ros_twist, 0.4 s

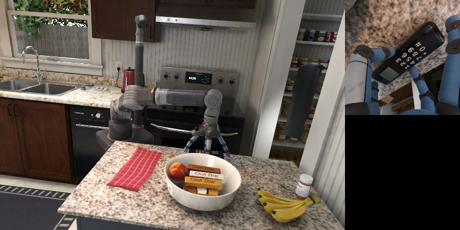R 604 138 963, 0 0 -100, -72 69 0, 42, tips 0 -29 146, 95 0 143, 0 29 145, -96 0 143. Camera 1206 -574 1444, -73 60 -32, 62 78 7

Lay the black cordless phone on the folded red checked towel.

twist: {linear: {x: -0.177, y: -0.053, z: 0.066}, angular: {x: 0.00, y: 0.01, z: 0.26}}
gripper: {position: 0.028}
thumb: {thumb_x: 0.000, thumb_y: 0.000, thumb_z: 0.000}
index: {index_x: -0.014, index_y: 0.000, index_z: 0.006}
middle: {middle_x: 0.000, middle_y: 0.000, middle_z: 0.000}
ring: {ring_x: 0.002, ring_y: 0.000, ring_z: 0.001}
